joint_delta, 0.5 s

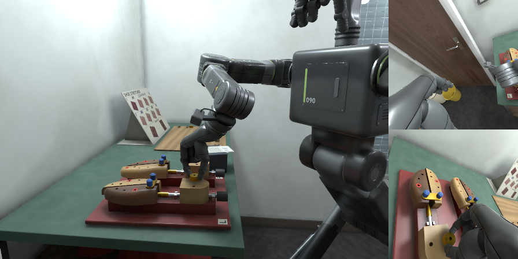R joints 95 0 -105 77 74 -105 141, 495 -5 105, 0 1 -100, 42 -91 -1, 10, tips 13 29 124, 16 63 125, 7 44 67, -10 40 59, -21 40 53. L joints 134 55 -79 117 98 -105 67, 358 225 445, 0 0 -100, -100 -10 0, 96, tips 15 12 123, 21 -106 124, 4 -106 125, -13 -107 122, -28 -104 102. Torso joints 298. Base. Camera 736 569 361, -38 -90 -22, -92 39 0

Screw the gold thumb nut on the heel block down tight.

R465399513200676391760490t505517495i502484495m500501496r500501498l500502498 L500498500499500500501500 B500500500
